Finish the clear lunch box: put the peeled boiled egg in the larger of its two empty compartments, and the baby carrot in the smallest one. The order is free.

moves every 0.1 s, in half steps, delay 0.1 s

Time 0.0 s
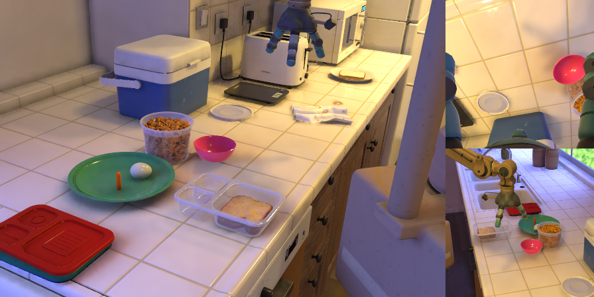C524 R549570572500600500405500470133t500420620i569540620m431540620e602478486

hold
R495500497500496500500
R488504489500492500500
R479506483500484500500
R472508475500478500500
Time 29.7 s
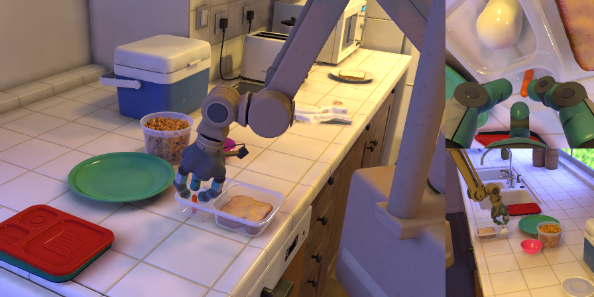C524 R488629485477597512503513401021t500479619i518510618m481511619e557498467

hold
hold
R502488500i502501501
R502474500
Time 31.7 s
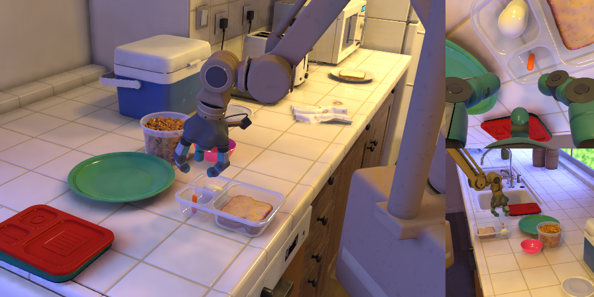C524 R491611486484598508504509400052t500462619i531518619m469518619e570487466

R509460505495500491500t500488500i512507500m488507500
R511460505495500491500t500488500i512507500m489507500
R511462505495500493500t500488500i511507500m489507500
R509462505495500493500t500488500i511506500m489506500
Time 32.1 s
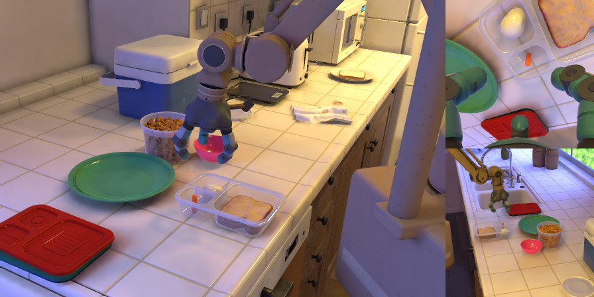C524 R493602488490599505505506400081t500448620i544525620m456525620e575483466

R509462505497500492500t500488500i511506500m489507500
R507462505497500492500t500488500i511506500m489507500
R507466505495500493500t500488500i511506500m489506500
R505470505495500493500t500489500i511506500m489506500
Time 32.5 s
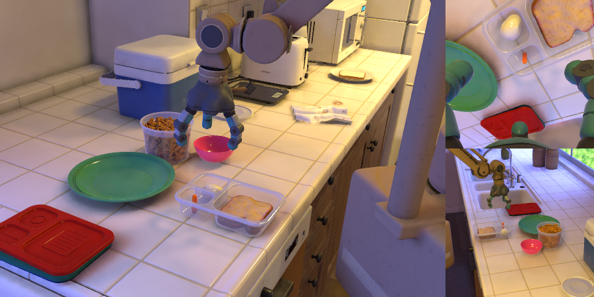C524 R494594489496600502505502400110t500434620i556532620m444532620e579481465

R505478503497500494500t500489500i511506500m489506500
R504484501499500496500i509505499m491505499
R504492501t500495500
Ri502501500
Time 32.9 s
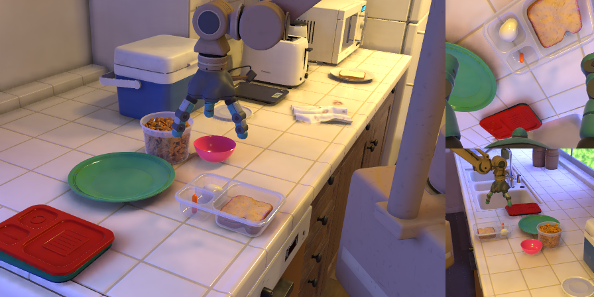C524 R495589489500600500505500400133t500422620i569540620m431540620e581480465

hold
hold
hold
hold
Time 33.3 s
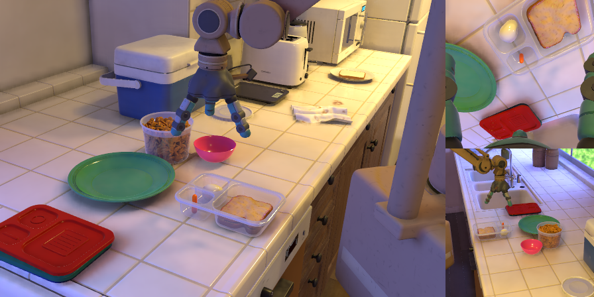C524 R495589489500600500505500400133t500420620i570541619m430540619e581480465

hold
hold
hold
hold
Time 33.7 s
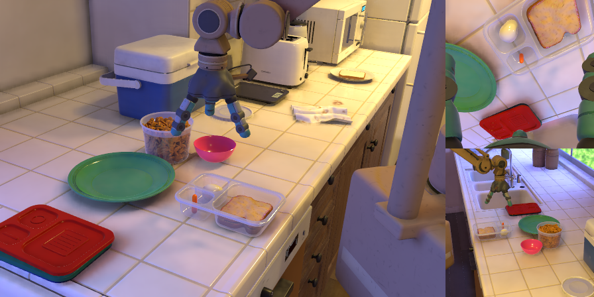C524 R495589489500600500505500400133t500420620i570540620m430540619e581480465

hold
hold
hold
hold
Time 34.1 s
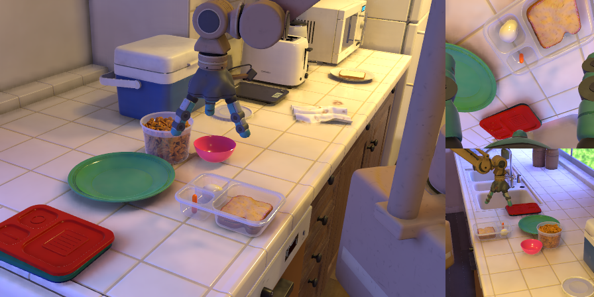C524 R495589489500600500505500400133t500420620i570540620m430540619e581480465

done
